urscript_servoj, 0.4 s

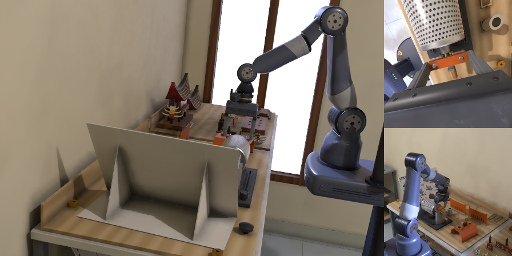R joints -13 24 99 12 55 -84, 439 127 164, 0 18 -98, 100 0 0, 83. Torso joints 473. Base. Camera 321 1685 634, 18 -94 -28, -97 -21 9
servoj([-0.2268, 0.4237, 1.7230, 0.2105, 0.9626, -1.4607])
rq_move(62)
set_torso([0.473])
set_base([0.000, 0.000, 0.0000])

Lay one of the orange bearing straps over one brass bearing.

servoj([-0.2295, 0.4424, 1.7298, 0.2105, 0.9382, -1.4624])
rq_move(85)
set_base([0.000, 0.000, 0.0002])
